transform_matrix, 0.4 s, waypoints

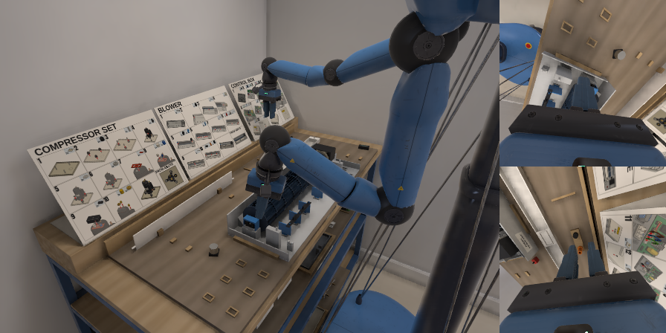R 718 -304 206, -1 0 -100, 100 -9 -1, 22. L 379 313 154, 16 6 -99, 94 28 17, 0. Base. Camera -1 909 666, 50 -73 -46, -83 -56 -2
right matrix: 0.090 0.996 -0.007 0.718 0.996 -0.090 0.000 -0.304 -0.001 -0.007 -1.000 0.206; gripper: 0.022
left matrix: -0.287 0.945 0.157 0.379 0.958 0.282 0.058 0.313 0.011 0.167 -0.986 0.154; gripper: 0.000
base: 0.000 0.000 0.000

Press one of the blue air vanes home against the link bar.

right matrix: 0.090 0.996 -0.007 0.718 0.996 -0.090 0.000 -0.304 0.000 -0.007 -1.000 0.206
left matrix: -0.040 0.998 0.050 0.358 0.999 0.039 0.006 0.229 0.005 0.050 -0.999 0.120
